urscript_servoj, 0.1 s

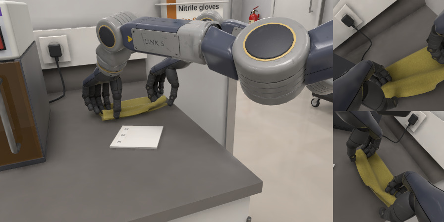R joints -43 58 37 59 -37 -69 17, 657 34 21, 4 11 -99, 100 -8 4, 37, tips 15 21 124, 21 72 125, 4 75 125, -12 73 122, -28 75 109. L joints 12 75 -51 29 60 -58 -18, 748 151 21, 0 -1 -100, -90 44 0, 38, tips 15 -21 125, 21 -73 126, 4 -74 126, -12 -73 121, -28 -75 109. Torso joints 525. Camera 333 671 277, 41 -83 -38, -90 -42 -4
servoj([-0.7499, 1.0160, 0.6505, 1.0320, -0.6445, -1.1969, 0.2922]) # right
rq_move(157) # right
set_thumb([0.015, 0.021, 0.124]) # right
set_index([0.021, 0.072, 0.125]) # right
set_middle([0.004, 0.075, 0.125]) # right
set_ring([-0.012, 0.073, 0.122]) # right
set_little([-0.028, 0.075, 0.109]) # right
servoj([0.2057, 1.3133, -0.8974, 0.5051, 1.0530, -1.0138, -0.3185]) # left
rq_move(154) # left
set_thumb([0.015, -0.021, 0.125]) # left
set_index([0.021, -0.073, 0.126]) # left
set_middle([0.004, -0.074, 0.126]) # left
set_ring([-0.012, -0.073, 0.121]) # left
set_little([-0.028, -0.075, 0.109]) # left
set_torso([0.525])

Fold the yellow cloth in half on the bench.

servoj([-0.7495, 1.0162, 0.6510, 1.0306, -0.6440, -1.1971, 0.2922]) # right
rq_move(161) # right
set_middle([0.004, 0.072, 0.125]) # right
set_little([-0.027, 0.074, 0.110]) # right
servoj([0.2054, 1.3137, -0.8975, 0.5047, 1.0527, -1.0153, -0.3180]) # left
rq_move(162) # left
set_index([0.021, -0.070, 0.126]) # left
set_middle([0.004, -0.072, 0.126]) # left
